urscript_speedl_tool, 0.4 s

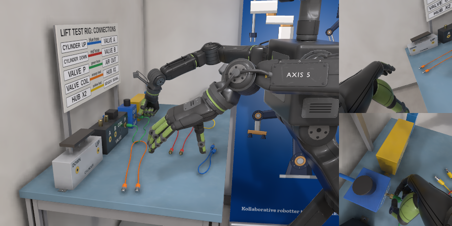R -140 446 1397, -46 84 -30, 19 42 89, 2, tips 18 34 107, 18 58 108, 6 45 63, -10 43 56, -22 42 51. L 20 283 676, -13 97 21, 99 14 -1, 96, tips 15 12 123, 21 -106 124, 4 -106 125, -13 -107 122, -28 -104 102. Base. Camera 487, 0 29 96, 100 0 0

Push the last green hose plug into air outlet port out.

speedl(in_tool([-0.029, 0.001, -0.013, 0.00, 0.00, 0.00]), a=5) # right
rq_move(255) # right
set_thumb([-0.002, -0.015, 0.013]) # right
set_index([-0.003, 0.014, 0.011]) # right
set_middle([0.000, -0.001, -0.004]) # right
set_ring([0.000, 0.000, 0.000]) # right
set_little([-0.001, 0.000, -0.004]) # right
speedl(in_tool([0.001, -0.001, 0.000, 0.00, 0.00, 0.00]), a=5) # left
rq_move(0) # left
set_thumb([0.000, 0.000, 0.000]) # left
set_index([0.000, 0.000, 0.000]) # left
set_middle([0.000, 0.000, 0.000]) # left
set_ring([0.000, 0.000, 0.000]) # left
set_little([0.000, 0.000, 0.000]) # left
set_base([0.000, 0.000, 0.000])
